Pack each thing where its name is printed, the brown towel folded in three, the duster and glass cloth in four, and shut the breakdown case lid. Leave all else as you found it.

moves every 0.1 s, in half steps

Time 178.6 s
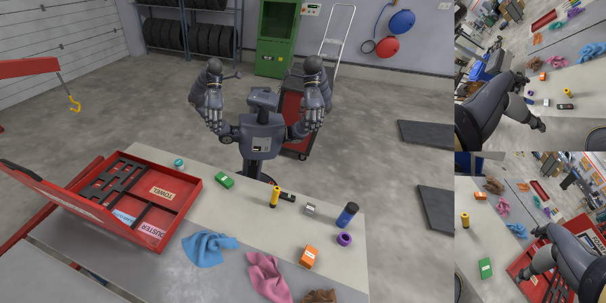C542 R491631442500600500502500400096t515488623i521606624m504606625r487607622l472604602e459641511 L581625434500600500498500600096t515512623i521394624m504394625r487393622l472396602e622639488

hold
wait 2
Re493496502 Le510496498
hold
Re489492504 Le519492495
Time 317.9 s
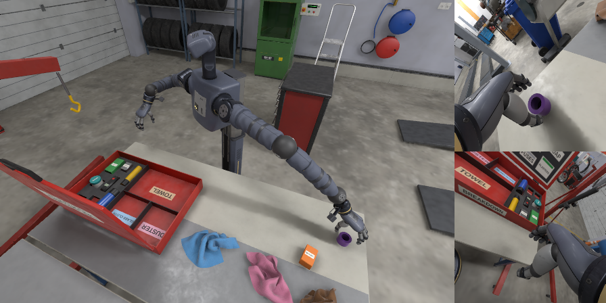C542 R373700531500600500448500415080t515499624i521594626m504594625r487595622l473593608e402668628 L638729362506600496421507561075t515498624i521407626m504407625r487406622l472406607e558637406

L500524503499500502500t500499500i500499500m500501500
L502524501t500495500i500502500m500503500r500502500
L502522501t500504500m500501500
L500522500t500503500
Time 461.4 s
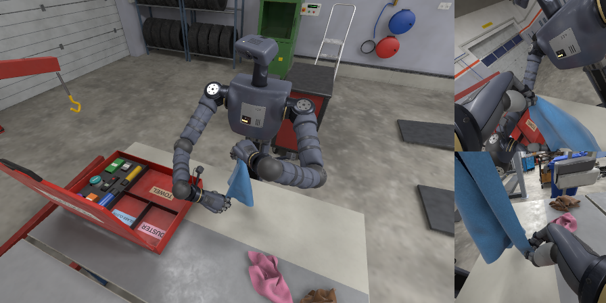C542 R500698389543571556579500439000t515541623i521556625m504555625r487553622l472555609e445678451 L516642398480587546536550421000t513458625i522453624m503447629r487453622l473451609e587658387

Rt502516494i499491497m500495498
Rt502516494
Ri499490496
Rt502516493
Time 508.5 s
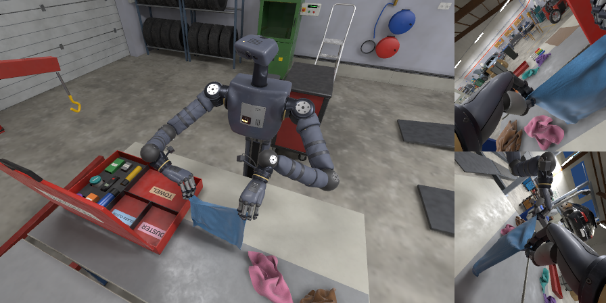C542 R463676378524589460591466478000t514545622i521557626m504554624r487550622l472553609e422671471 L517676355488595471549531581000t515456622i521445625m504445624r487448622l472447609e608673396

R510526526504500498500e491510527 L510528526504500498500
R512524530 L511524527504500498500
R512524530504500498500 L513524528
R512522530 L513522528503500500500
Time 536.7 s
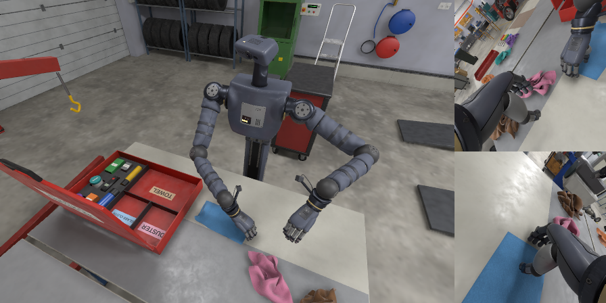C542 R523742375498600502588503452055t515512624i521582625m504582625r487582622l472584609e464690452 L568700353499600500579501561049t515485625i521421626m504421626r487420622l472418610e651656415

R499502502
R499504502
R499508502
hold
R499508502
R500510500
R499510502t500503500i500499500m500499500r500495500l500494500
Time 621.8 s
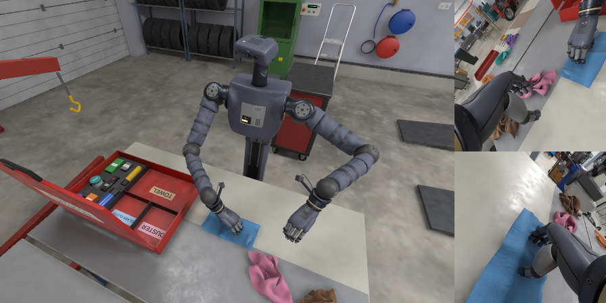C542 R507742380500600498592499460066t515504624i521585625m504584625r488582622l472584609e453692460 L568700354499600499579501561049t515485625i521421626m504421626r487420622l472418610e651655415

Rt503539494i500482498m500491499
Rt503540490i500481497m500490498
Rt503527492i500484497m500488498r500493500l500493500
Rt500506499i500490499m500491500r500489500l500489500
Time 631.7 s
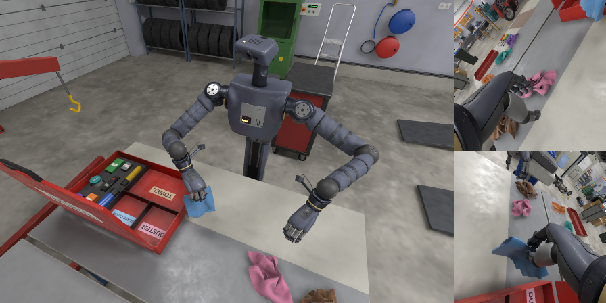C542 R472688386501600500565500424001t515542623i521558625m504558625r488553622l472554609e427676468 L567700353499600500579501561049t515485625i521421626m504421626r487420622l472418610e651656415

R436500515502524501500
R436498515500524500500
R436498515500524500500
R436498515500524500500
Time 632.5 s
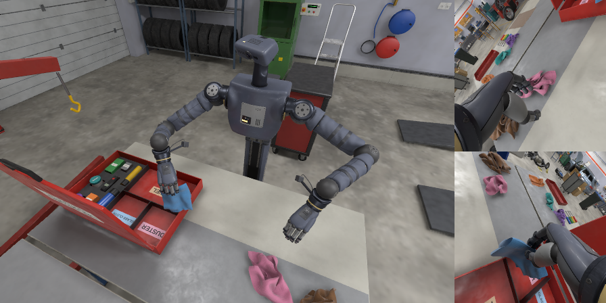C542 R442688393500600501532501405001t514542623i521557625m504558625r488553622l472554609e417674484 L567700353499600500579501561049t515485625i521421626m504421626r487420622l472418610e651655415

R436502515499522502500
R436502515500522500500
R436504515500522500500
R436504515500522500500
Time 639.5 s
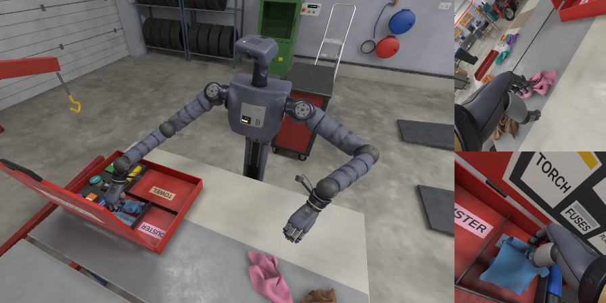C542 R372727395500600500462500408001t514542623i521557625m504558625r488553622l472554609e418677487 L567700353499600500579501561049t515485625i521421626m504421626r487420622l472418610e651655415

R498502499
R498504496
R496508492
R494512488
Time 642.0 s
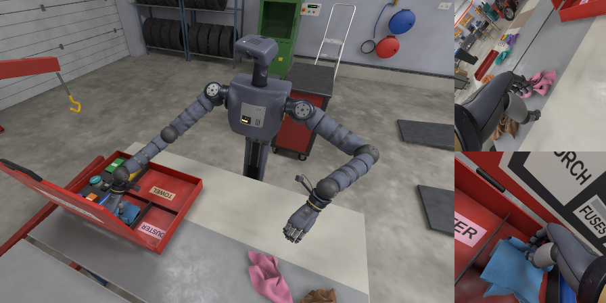C542 R369736386497600493461493408006t515538623i521559625m504559625r488559622l472561609e423677476 L567700353499600500579501561049t515485625i521421626m504421626r487420622l472418610e651656415

R500482500485500506500t500488501i500507500m500507500r500507500l500508500
R500478500484500507500t500495500i500503500m500503500r500503500l500503500
R500474500485500506500t500496500i500504500m500504500r500504500l500504500
R501472506489500504500t500497500i500503500m500503500r500504500l500503500
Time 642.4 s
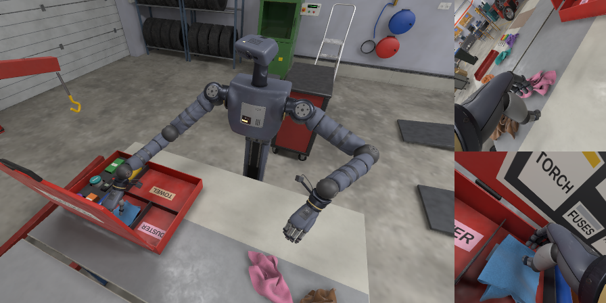C542 R369732386493598484462482409022t515528624i521565625m504565625r488565622l472567609e422680484 L567700353499600500579501561049t515485625i521421626m504421626r487420622l472418610e651656415

R504472508493500502500e488498531
R504470511496500502500t500498500i500502500m500502500l500502500
R506470512496498502500
R506472512496500502500t500498500i500502500m500501500r500501500l500502500
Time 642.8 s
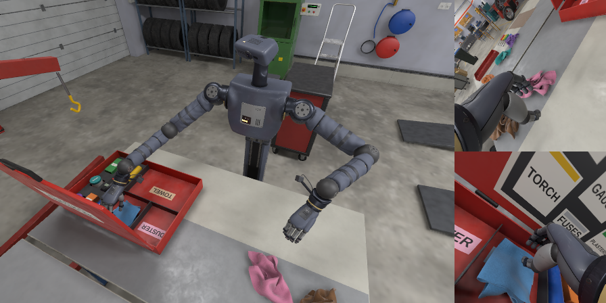C542 R369725388490597478463476410028t515526624i521568625m504568625r487569622l472571609e419680490 L567700353499600500579501561049t515485625i521421626m504421626r487420622l472418610e651655415

R505476509497500500500
R503482505497500500500t500499500
R500492503
hold
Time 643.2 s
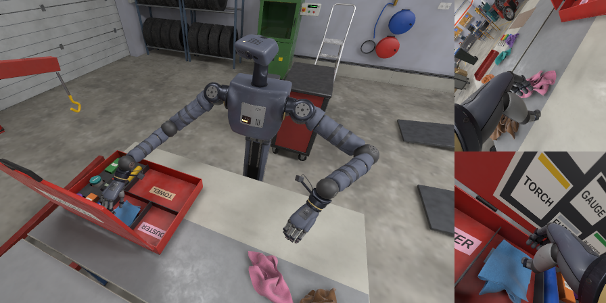C542 R370721389490597476462474411030t515524624i521569625m504569625r487570622l472572609e419680494 L567700353499600500579501561049t515485625i521421626m504421626r487420622l472418610e651655415

hold
hold
R499496504497500500500t500499500m500501500r500501500
R498492509494500501500t500498500i500502500m500503500r500502500l500502500
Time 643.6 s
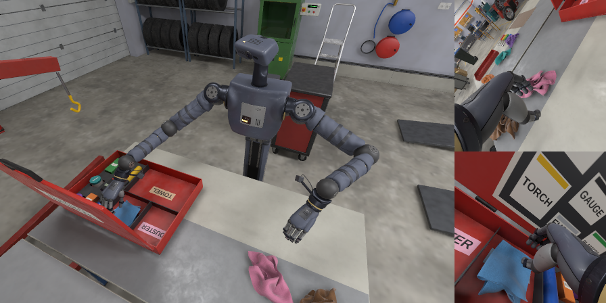C542 R370721390490596476462473411030t515524624i521570625m504569625r487570622l472572609e418680494 L567700353499600500579501561049t515485625i521421626m504421626r487420622l472418610e651655415

R493486518492500504500
R493480525488498506500t500496500i500504500m500503500r500504500l500504500
R486476533482498506500t500497500
R484478539481498508500t500497500i500503500m500503500r500503500l501503500
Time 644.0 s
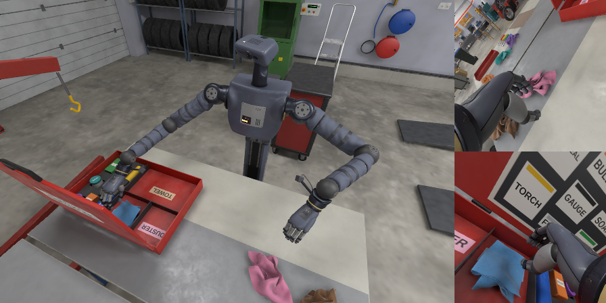C542 R367716395486593465465462414038t515520624i521574625m504573625r487574622l472576609e417680503 L567700353499600500579501561049t515485625i521421626m504421626r487420622l472418610e651655415

R479482542481498508500
R475488541481496505500t500498500l500501500
R473496540481496505500
R469500542482496506500i500501500m500501500r500501499l500501500
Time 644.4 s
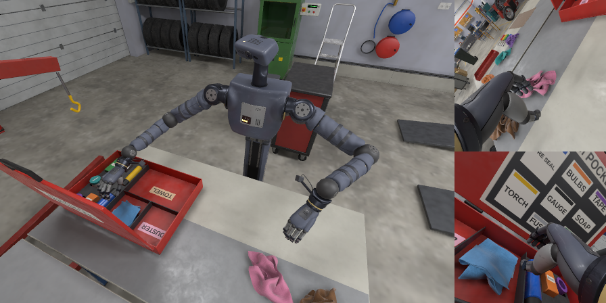C542 R362714404482586452469449420041t515519624i521575625m504575625r487575622l472577609e416678514 L567700353499600500579501561049t515485625i521421626m504421626r487420622l472418610e651655415

R466502542482496506500
R466500542481496508500r500501500l500501500
R469504542481494508500
R467504540482494506500t500499500r500501500
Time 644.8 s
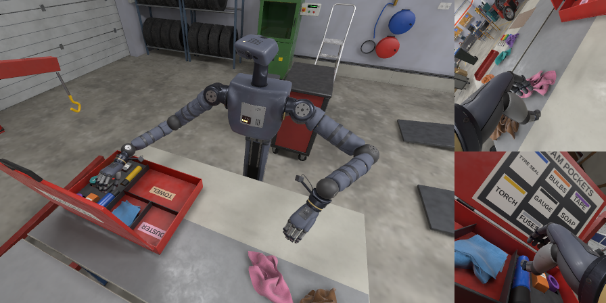C542 R354714413480577439475436427042t515518624i521576625m504576625r487576622l472578609e421685517 L568700353499600500579501561049t515485625i521421626m504421626r487420622l472418610e651655415

R472504534485496506500
R477502528488498506500
R484500520492498504500
R490500512495498503500
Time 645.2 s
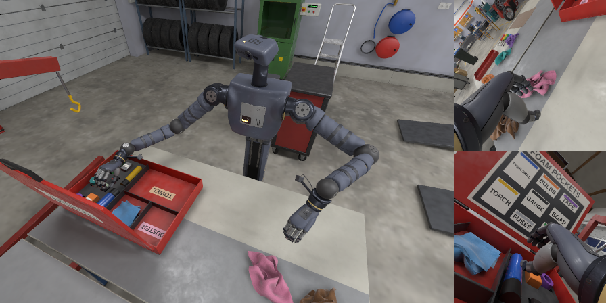C542 R350714418479571433478430432043t514518624i521576625m504576625r487577621l472578609e426690514 L567700353499600500579501561049t515485625i521421626m504421626r487420622l472418610e651655415

hold
hold
R500498500
hold
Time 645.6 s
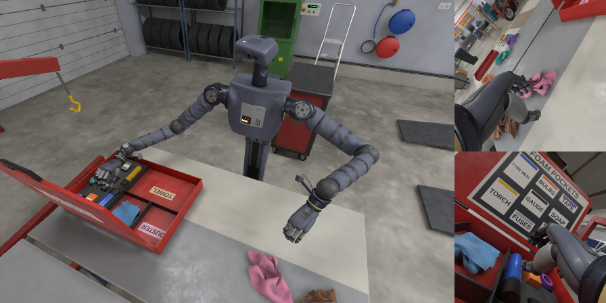C542 R350714418479571432479429433043t514518624i521576625m504576625r487577621l472578609e426691513 L567700353499600500579501561049t515485625i521421626m504421626r487420622l472418610e651655415

R502498501
R504492501500498500500
R512482502500496500500t501501500r500499500l500499500
R526464500500494500500i500499500m500499500
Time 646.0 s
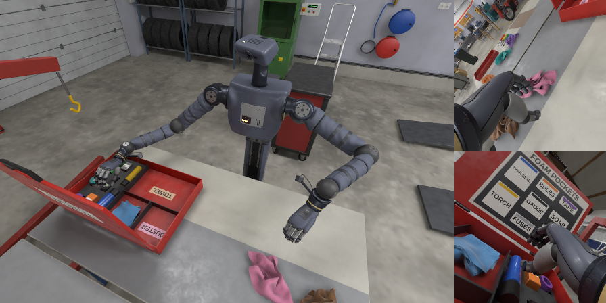C542 R351711419480571432480429432043t515518624i521576625m504576625r487576621l472578609e426690515 L567700353499600500579501561049t515485625i521421626m504421626r487420622l472418610e651655415

R540450499503490500500i500501500m499500500r500498500l500498500e488480547
R555448496503486500500t500506500i500498500m500498500l500499500e487474551
R570456490503484500500t500502500r500498500l500499500e494478546
R582474484503484500500t500506500i500497500m500498500e500488538
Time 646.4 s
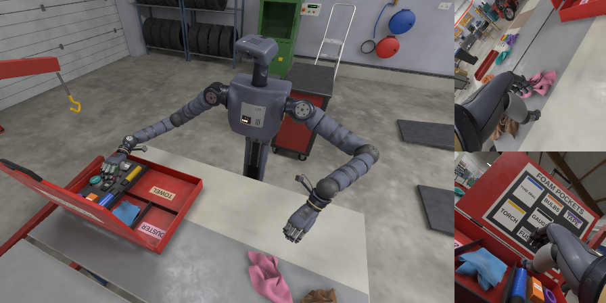C542 R365701417487572432487431429037t515521624i521574625m504574625r487574621l472577609e423686525 L567700353499600500579501561049t515485625i521421626m504421626r487420622l472418610e651655415

R589490479502486501500t500499500r500498500l500499500e505494532
R593500477500486500500t500503500m500499500r500499500l500499500e506498525
R594502476501486498500t500499500r500499500l500498500
R594504476503484500500t500499500m500499500
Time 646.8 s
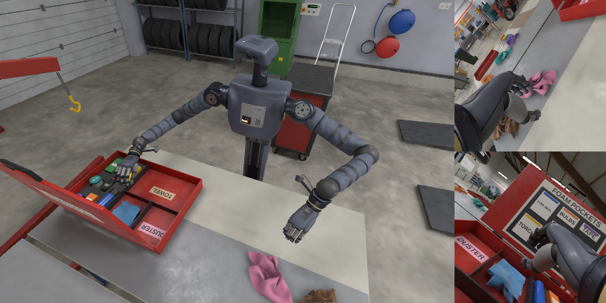C542 R386701412494573432495432427035t515523624i521573625m504573625r487573621l472575609e424684532 L567700353499600500579501561049t515485625i521421626m504421626r487420622l472418610e651656415

R594502476503484500500t500499500r500499500
R595502474503486500500i500499500m500499500
R595502474502486501500i500501500r500499500l500499500e487482503
R594502476502486501500t500505499i500498500m500499500r500499500
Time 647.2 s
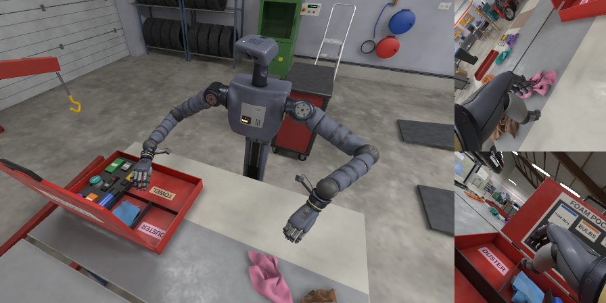C542 R407702406500574433503433426035t515522624i521573625m504572625r487572621l472574609e422681533 L567700353499600500579501561049t515485625i521421626m504421626r487420622l472418610e651656415

R594502476501486498500t500502500m500498500r500498500l500498500
R595502474501486498500t500505500i500497500
R595502474503486500500t500499500m500498500
R594502476503486500500t500504500i500498500
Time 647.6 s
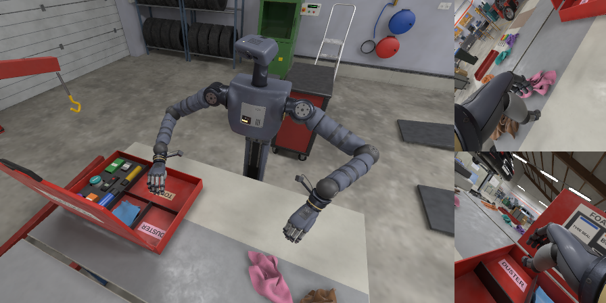C542 R427702401507576435511435425029t515526624i521570625m504570625r487570621l472572609e418677530 L567700353500600500579501561049t515485625i521421626m504421626r487420622l472418610e651656415

R595502474503486500500t500499500i500501500m500501500r500499500l500499500
R597504475502486501500t500504500i500499500m500499500
R595502474502486501500t500499500i500501500m500499500
R594506470503484500500t500498500i500499500
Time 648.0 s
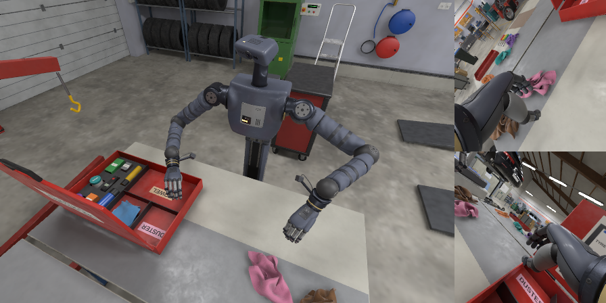C542 R449703395514577437519436426027t515527624i521569625m504569625r487569621l472572609e425689522 L568700353499600500579501561049t515485625i521421626m504421626r487420622l472418610e651656415

R589510466503486500500
R585516461502486501500i500499500
R585520455500486500500
R583522454503486500500e540534437
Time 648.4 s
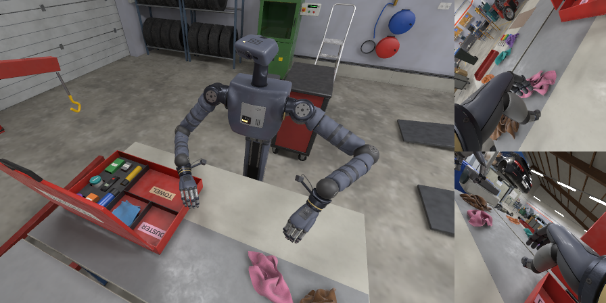C542 R468707386520578440527437427029t515525624i521569625m504569625r487569621l472572609e433697510 L567700353500600499579501561049t515485625i521421626m504421626r487420622l472418610e651656415

R583522454503486500500e543530437
R583522454503486500500
R583522454502486501500
R582522453502486501500
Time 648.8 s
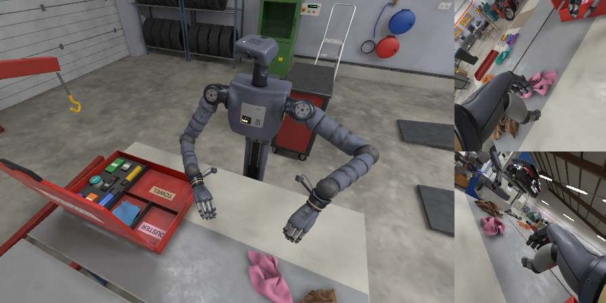C542 R486712376526579444535439429029t515525624i521569625m504569625r487569621l472572609e442703496 L568700353499600499579501561049t515485625i521421626m504421626r487420622l472418610e651656415

R582522453503486500500
R585522453501488498500
R585522453500488500500
R583522454502486501500
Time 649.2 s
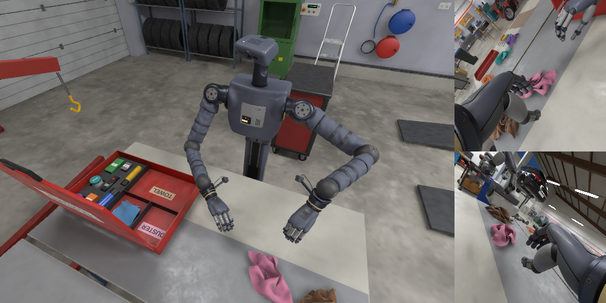C542 R503717366531580448541439432029t515525624i521569625m504569625r487569621l472572609e450703481 L568700353500600500579501561049t515485625i521421626m504421626r487420622l472418610e651656415

R580522454503486500500
R572524458503488500500
R561524462502490501500
R544526471500494500500
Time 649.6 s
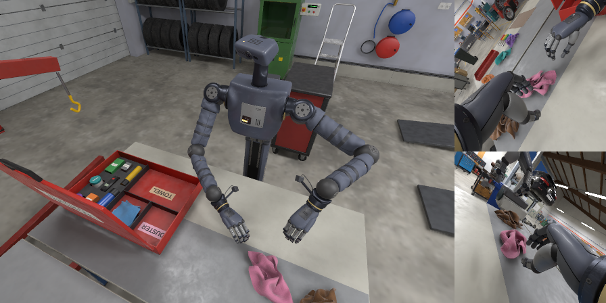C542 R520723356535581453548441435029t515525624i521569625m504569625r487569621l472572609e458700467 L568700353499600500579501561049t515485625i521421626m504421626r487420622l472418610e651656415

R529526480500498500500
R518530487
R512528489e522500489
R506532489e520500491
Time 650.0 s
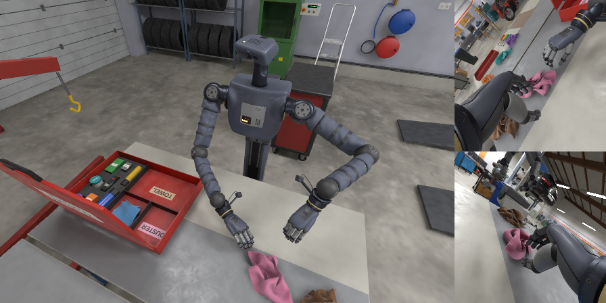C542 R524729353536581453549441435029t515525624i521569625m504569625r487569621l472572609e463699463 L567700353499600500579501561049t515485625i521421626m504421626r487420622l472418610e651655415

R509530489e520500491
R508528491
R506522492
R502516494
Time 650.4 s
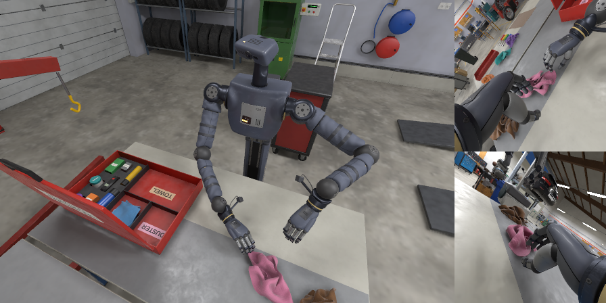C542 R525735351536581453549441435029t515525624i521569625m504569625r487569621l472572609e467699461 L568700353499600500579501561049t515485625i521421626m504421626r487420622l472418610e651656415

R503510497
hold
hold
hold
R500502497500498500500
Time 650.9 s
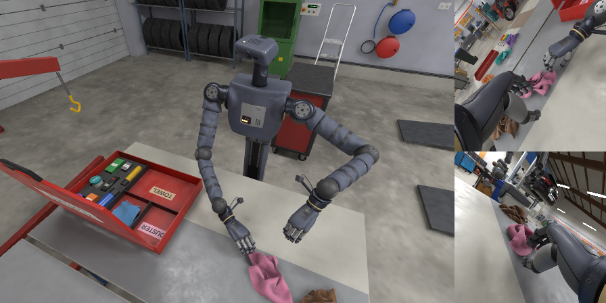C542 R526736351536581453549441435029t515525624i521569625m504569625r487569621l472572609e469699461 L568700353499600500579501561049t515485625i521421626m504421626r487420622l472418610e651656415

R504506495
R505508494
R505510494
R505508494
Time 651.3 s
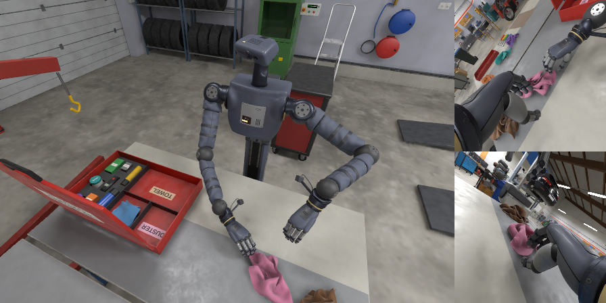C542 R526738349536581454549441436029t515525624i521569625m504569625r487569621l472572609e471699460 L568700353499600500579501561049t515485625i521421626m504421626r487420622l472418610e651656415

R506506492e506494489
R508502491e503490487
R508500491e504490488
R508500491e506490487
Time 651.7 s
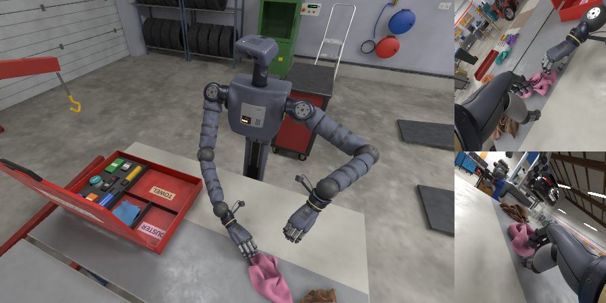C542 R528739348536581454549441436029t515525624i521569625m504569625r487569621l472572609e473697457 L567700353499600500579501561049t515485625i521421626m504421626r487420622l472418610e651656415

R508500491e506490487
R508500491e507490488
R509500489e510492488
R509500489e510490488
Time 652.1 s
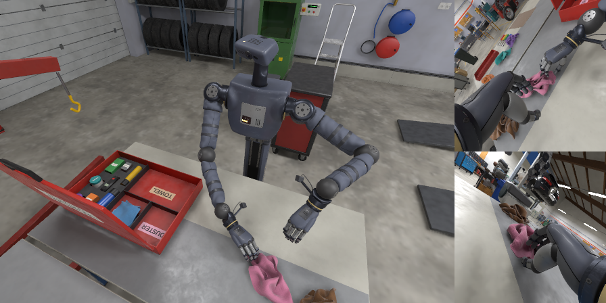C542 R530739345536581454549441436029t515525624i521569625m504569625r487569621l472572609e474695454 L568700353499600500579501561049t515485625i521421626m504421626r487420622l472418610e651656415

R508500491e510490488
R506498492e509490489
R506500492e508492491
hold
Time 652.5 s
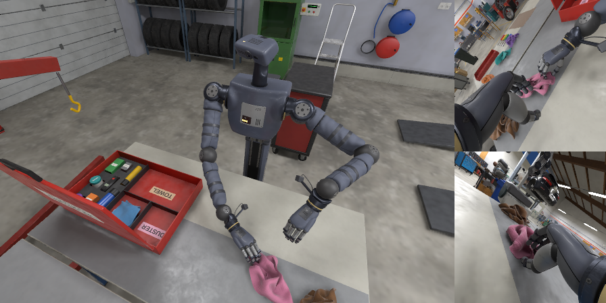C542 R531738344536581454549441436029t515525624i521569625m504569625r487569621l472572609e476693452 L568700353499600500579501561049t515485625i521421626m504421626r487420622l472418610e651655415

hold
hold
R500498500
L500498500
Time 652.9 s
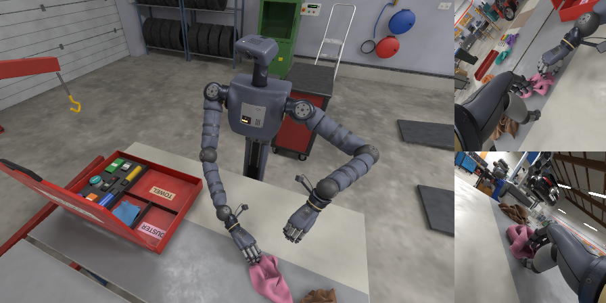C542 R531738343536581454549441436029t515525624i521569625m504569625r487569621l472572609e476693452 L567700353499600500579501561049t515485625i521421626m504421626r487420622l472418610e651656415

R498498499e486510499 L500498500e501510498
Re473516496 Le500518497
R497500500e465518495 Le500524497
Re463516491 Le500524497
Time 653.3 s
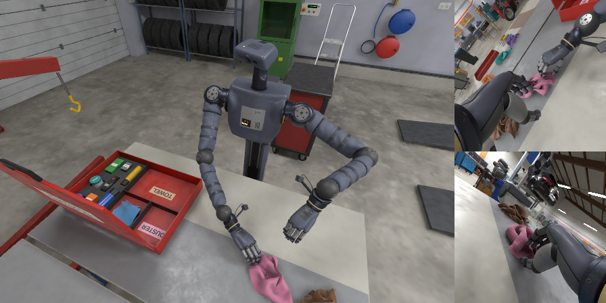C542 R531738343536581453549441436029t515525624i521569625m504569625r487569621l472572609e472695451 L568700353499600499579501561049t515485625i521421626m504421626r487420622l472418610e651659415

Re463514488 Le499528494
Re463510485 Le498528496
Re467506486 Le498526496
R500500500e474502487 L500500500e498522496
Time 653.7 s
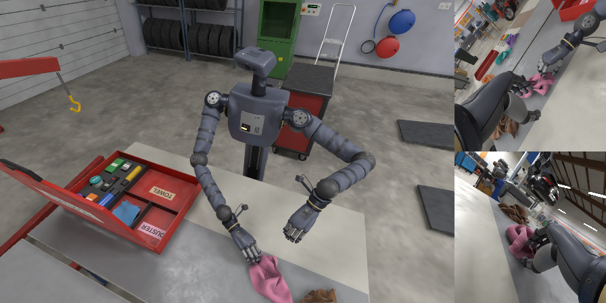C542 R531738343536581453549441436029t515525624i521569625m504569625r487569621l472572609e464698448 L568700353499600499579501561049t515485625i521421626m504421626r487420622l472418610e651665414

Re482500491 Le498516496
R500500503
hold
R502500501
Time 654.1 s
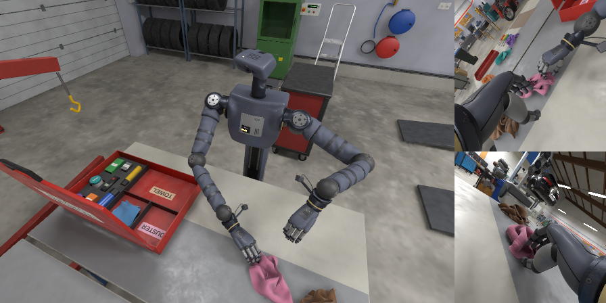C542 R531738343536581453549441436029t515525624i521569625m504569625r487569621l472572609e462698447 L568700353499600500579501561049t515485625i521421626m504421626r487420622l472418610e651667414

hold
hold
hold
R500502500502502507500t500502500r500494500l500494500e493486489
R503502500506502512500t500508498i500496499m500498499
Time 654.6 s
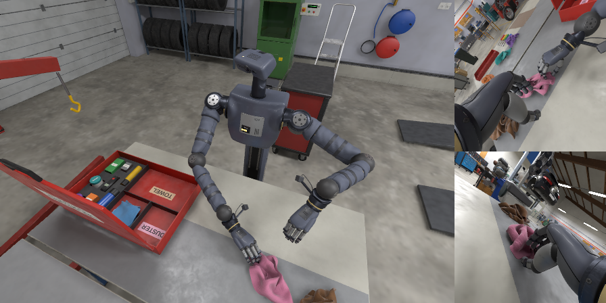C542 R531739343535581454549442435029t515525624i521569625m504569625r487569621l472571609e461697446 L568700353499600500579501561049t515485625i521421626m504421626r487420622l472418610e651667414

R504500498510502516500t500502500i500499500m500499500
R504504498514504521500t500507498i500496499m500497499
R501504498514506524500t500497501i500502501m500501501e523498490
R501504498514508527500t500504500i500498500m500499500l501499500e518484481
